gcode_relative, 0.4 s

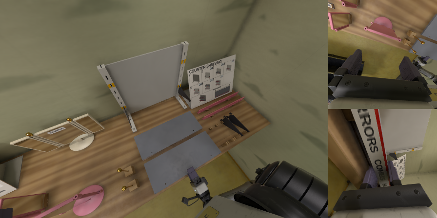R 158 -177 37, 99 -14 -1, 1 0 100, 28. L 350 341 409, 0 0 -100, 0 -100 0, 94. Head -35 58. Camera 216 -39 736, 43 -30 -85, -57 -82 0

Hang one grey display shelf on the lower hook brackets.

T1 G91 G1 X0.2 Y-0.4 Z5.7 A0.0 B0.0 C0.0 S0.0
